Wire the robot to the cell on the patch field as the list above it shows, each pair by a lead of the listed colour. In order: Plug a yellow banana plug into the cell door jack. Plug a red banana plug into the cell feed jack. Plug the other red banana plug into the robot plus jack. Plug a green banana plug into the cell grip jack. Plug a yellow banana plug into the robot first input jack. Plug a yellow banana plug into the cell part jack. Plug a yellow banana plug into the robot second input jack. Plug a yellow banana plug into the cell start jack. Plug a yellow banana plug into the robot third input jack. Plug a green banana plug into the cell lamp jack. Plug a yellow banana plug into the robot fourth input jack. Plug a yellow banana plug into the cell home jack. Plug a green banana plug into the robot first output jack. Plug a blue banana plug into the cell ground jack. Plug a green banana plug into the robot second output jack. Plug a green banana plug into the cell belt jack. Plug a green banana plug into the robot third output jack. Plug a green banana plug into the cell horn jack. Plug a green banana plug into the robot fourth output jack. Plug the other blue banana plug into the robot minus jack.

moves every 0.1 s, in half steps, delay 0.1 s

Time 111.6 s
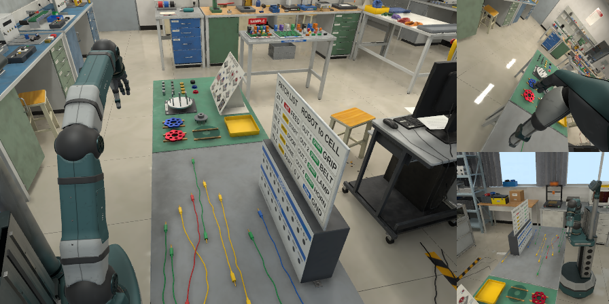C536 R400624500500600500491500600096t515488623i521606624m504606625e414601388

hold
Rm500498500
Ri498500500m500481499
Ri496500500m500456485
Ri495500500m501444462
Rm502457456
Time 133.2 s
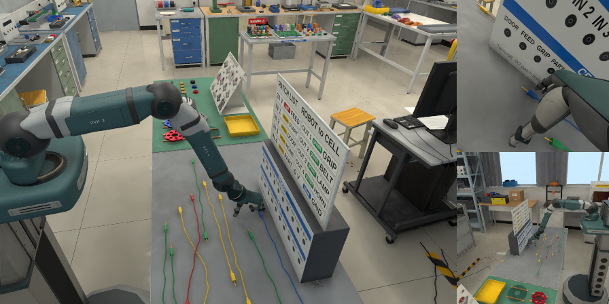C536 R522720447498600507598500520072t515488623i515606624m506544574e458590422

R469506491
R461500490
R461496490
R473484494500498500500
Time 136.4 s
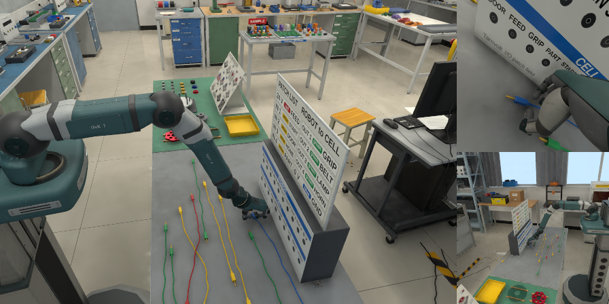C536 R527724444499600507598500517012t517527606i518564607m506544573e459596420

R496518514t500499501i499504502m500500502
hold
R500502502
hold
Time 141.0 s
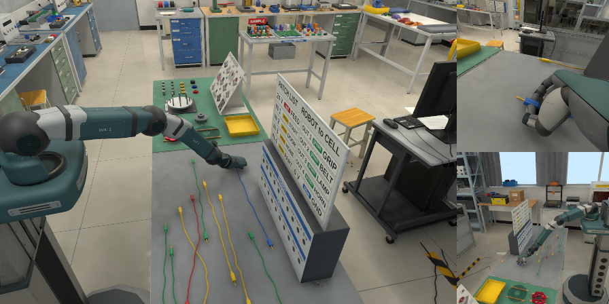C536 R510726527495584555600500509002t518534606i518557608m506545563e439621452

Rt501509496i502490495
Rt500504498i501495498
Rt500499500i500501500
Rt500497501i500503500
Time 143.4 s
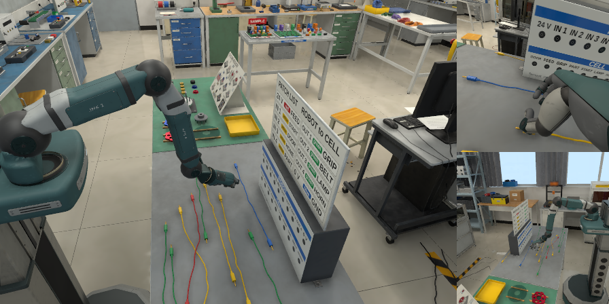C536 R496710470503589546600499494014t517526606i517567607m506544574e450579436

R477532406498514502500
R483534423498512502500
R490526446500510500500
R494516469
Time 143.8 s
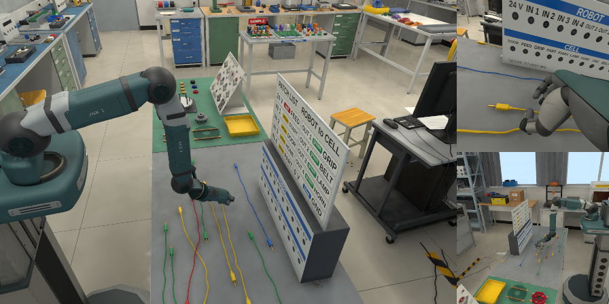C536 R492716455506589545599500486014t517526606i517567607m506544574e454583430

R498508486
hold
hold
R504510525500494500500t500502500i500498500
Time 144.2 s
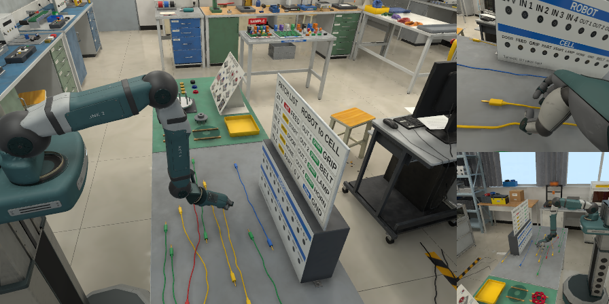C536 R492717453507589545599500485014t517526606i517567607m506544574e454584429

R507518550498490500500
R507524564498488500500t500501500i500500501
R505524559500488500500t500503499i500498499m500500499
R501526549500490500500t500499500i500500501m499500500
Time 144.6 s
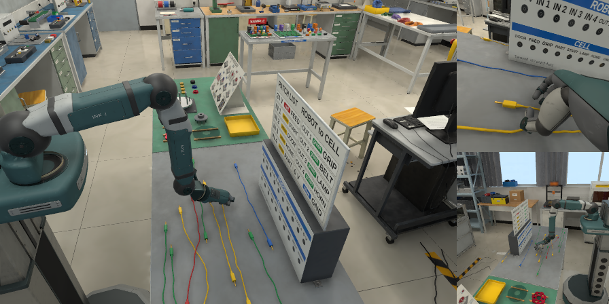C536 R493722464504590544600500492012t517528606i517566608m506544574e452589435

R500524538500492500500t500501500i500497499m500500499
R499524532500494500500t500499501i500500501m500500501
R498522526500496500500
R500514516i500501500m500500501
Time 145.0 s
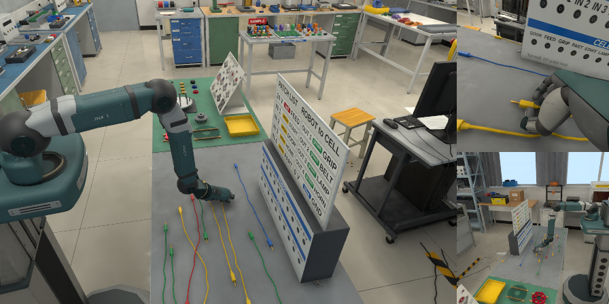C536 R493727471501590544600500497011t517528606i518565608m506543574e451594439

hold
R500502502500500500500
hold
Rt500504500i500495500
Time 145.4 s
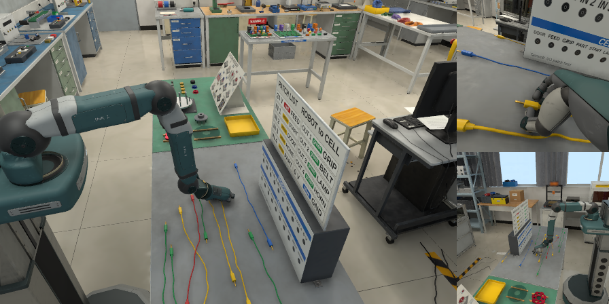C536 R493727472501590544600500498011t517528606i518566608m506543574e451595439

R498502498
R498500498t500504500
Rt500503500i500497500
hold
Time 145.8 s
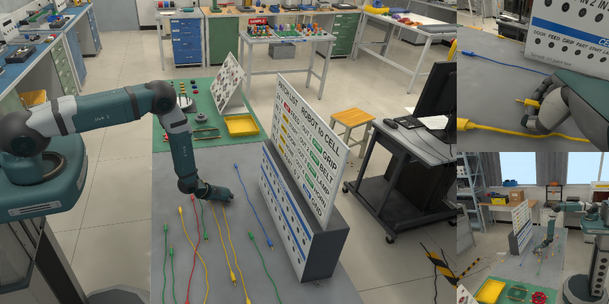C536 R493727472501590544600500498005t518532606i518561608m506543574e451594439

Rt500498500
R500502500502502500500t500501499i501496498m500500497
R498502500510508499500
R498502500521516497500m500500497
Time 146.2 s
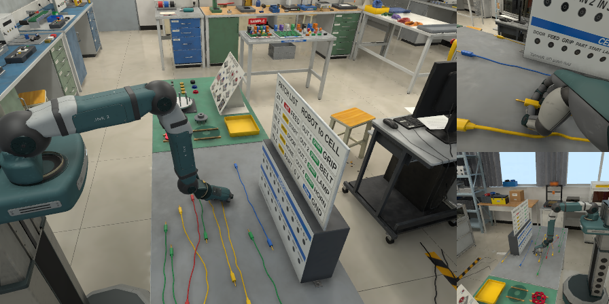C536 R493727472502588547600500495003t518533606i519558607m506543572e451595439

R498502500531522496500i500498500m500500497
R498502500535524495500m500500497
R498504500531520496500t500501500m500500497
R500504500523514497500i500497499m500500497
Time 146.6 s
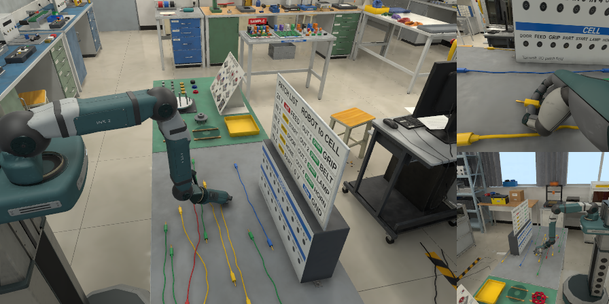C536 R493727473513576563598500480002t518534606i518558607m506544569e451601439

R500502500512508498500
Ri500498500m500500499
R500502500m500500501
Ri500499500m500500502
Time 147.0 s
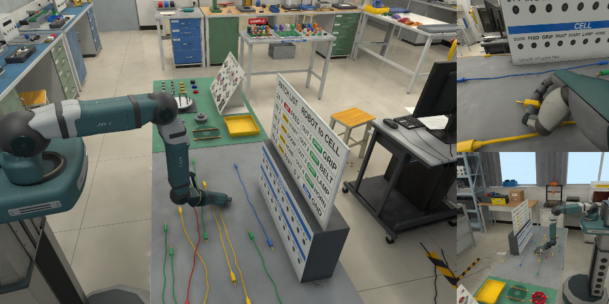C536 R493727473516572567597500477002t518534606i518558608m506544567e451603439

Ri500498500m500500503
Rt500505498i501495498m500500502
Rt501508496i502491496m500501500
Rt501511495i502489494m500500497
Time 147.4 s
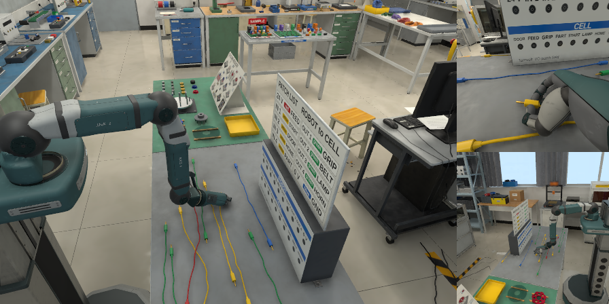C536 R493726473516573567597500477002t518534606i519558608m506543569e451603439

hold
Rm500500497
Rm500500497
Rm500501498
R500496500
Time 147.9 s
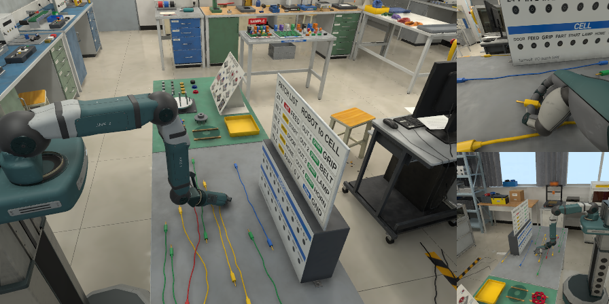C536 R493726473516572567597500477002t518534606i518557608m507544564e451603439

R500482500506504501500m500501499
R500464502512508504500t501510495i502491495m500501499
R498450500516510504500t500506497i501494497
R498444500516510504500t500505498
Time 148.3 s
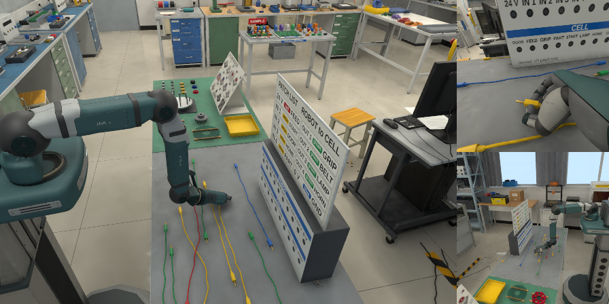C536 R493722473517569570596503473002t518534606i518557608m506545563e451598439

R500450498514510504500
R500462498510508503500i501495497
R500480498506504501500
hold
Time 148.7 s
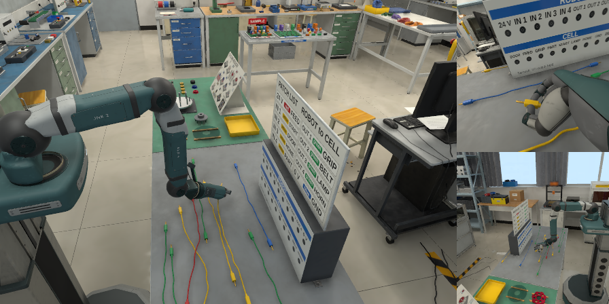C536 R493712473520564575594508468002t518534606i518557608m506545563e451591439

hold
hold
R502480484509510505500
R503456464519520509500
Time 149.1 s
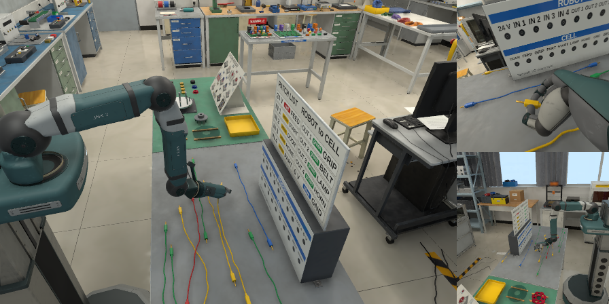C536 R493711472521562576594509466002t518534606i518557608m506545563e451590438

R506436444529530512500
R506428434534536515500i501494497
R508422428538540518500t500507497i501493497
R513418427538540516500t501508496i502492496
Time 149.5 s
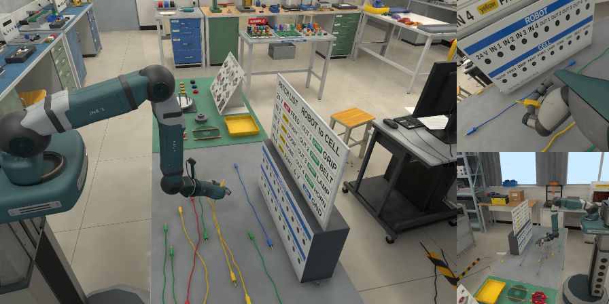C536 R495696459535547581581528449002t518534606i518557608m506545563e452578431

R513418427538540514500t501509496i502491495
R511416425539540512500t501510495i502490494
R512412421539540510500t501511494i502489493
R512406417537540508500
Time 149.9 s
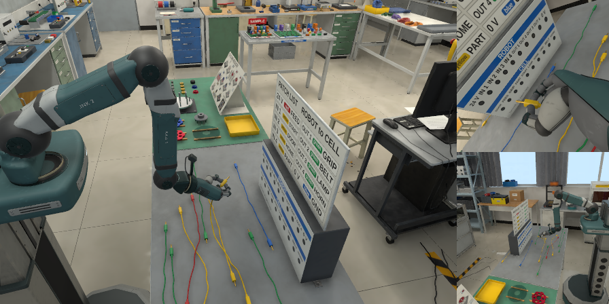C536 R498678444555529579561550439002t518534606i519557608m506545563e450563421

R514398415534538503500i501489494
R516394417530536500500
R520390418527532498500
R522388418521530495500
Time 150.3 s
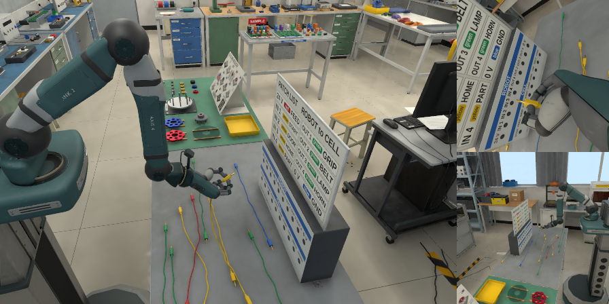C536 R502656427573514567545565438002t518534606i518557608m506545563e441545410

R520388418519528495500
R518388420517526492500
R520386420517526492500
R524386419517526492500
